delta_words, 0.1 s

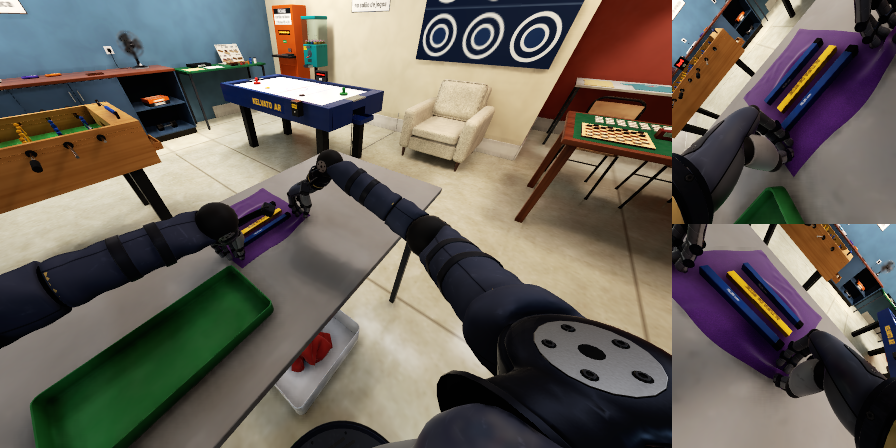R -115 472 587, 1 100 0, -90 1 44, 9, tips 15 35 124, 22 62 126, 4 56 125, -13 49 122, -28 53 109. L -265 472 411, 2 100 -1, 55 -2 -83, 1, tips 15 -37 124, 22 -54 126, 4 -52 125, -13 -49 122, -28 -57 110. Base. Camera 487, 0 66 75, 100 0 0

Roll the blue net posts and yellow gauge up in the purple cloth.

R right 3 down 8 away 1 tipright 1 close 9t500504500i499493499m500495500r500498499l500497500 L down 5 near 1 tipnear 1 close 1t500495500i499506499m500505500r500502500l500506499 B500500500
